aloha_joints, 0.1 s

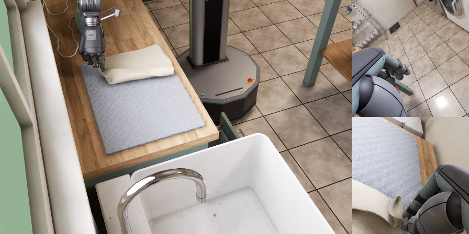R joints 0 63 80 55 -49 16, 530 -747 927, 0 3 -100, 93 -36 -1, 0, tips 17 46 148, 20 61 149, 7 54 74, -12 51 67, -26 50 61. L joints 32 13 96 9 -91 10, 729 265 1006, 0 0 -100, -100 0 0, 114, tips 18 13 147, 25 -124 148, 5 -124 149, -15 -125 145, -33 -123 122. Torso joints 869. Camera 1721 -848 1879, -64 21 -73, 34 94 -3
[0.564, 0.227, 1.683, 0.166, -1.580, 0.178, 1.00, 0.018, 0.013, 0.147, 0.025, -0.124, 0.148, 0.005, -0.124, 0.149, -0.015, -0.125, 0.145, -0.033, -0.123, 0.122, -0.008, 1.096, 1.394, 0.962, -0.860, 0.279, 0.00, 0.017, 0.046, 0.148, 0.020, 0.061, 0.149, 0.007, 0.054, 0.074, -0.012, 0.051, 0.067, -0.026, 0.050, 0.061, 0.869]

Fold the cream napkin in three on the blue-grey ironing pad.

[0.564, 0.227, 1.683, 0.166, -1.580, 0.178, 1.00, 0.018, 0.013, 0.147, 0.025, -0.124, 0.148, 0.005, -0.124, 0.149, -0.015, -0.125, 0.145, -0.033, -0.123, 0.122, 0.007, 1.097, 1.396, 0.885, -0.921, 0.473, 0.00, 0.019, 0.058, 0.145, 0.022, 0.050, 0.146, 0.007, 0.054, 0.074, -0.013, 0.051, 0.067, -0.026, 0.050, 0.061, 0.869]
